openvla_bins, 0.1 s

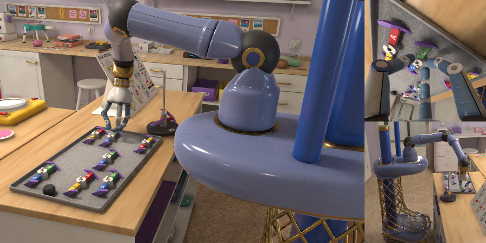R -242 21 1135, -13 99 11, 96 15 -24, 20, tips 0 -30 147, 10 6 147, -10 6 146. Base. Camera 1270, 4 -92 -38

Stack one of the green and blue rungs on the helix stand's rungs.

128 131 130 128 127 127 35 128 128 128 128 128 128 128 128 128 128 128 128
